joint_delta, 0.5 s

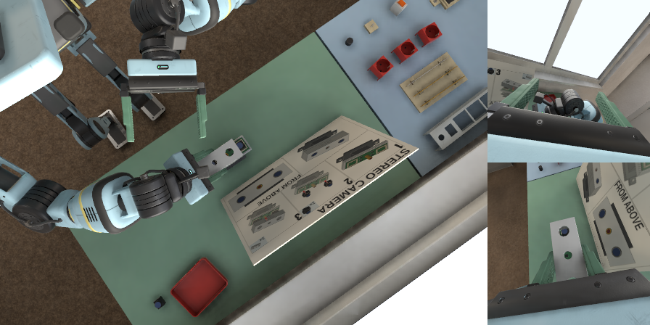R joints 100 -9 -50 69 -115 80 -22, 560 190 140, 7 65 -76, 100 -10 0, 48. L joints 95 53 -25 138 57 -63 -125, 494 165 395, 81 -58 -9, -55 -80 26, 109. Torso joints 329. Base. Camera 650 206 992, -5 4 -100, 65 76 0

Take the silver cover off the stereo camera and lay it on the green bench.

R454613538621533549486490 L511472379444440398491431 T501 B500500500
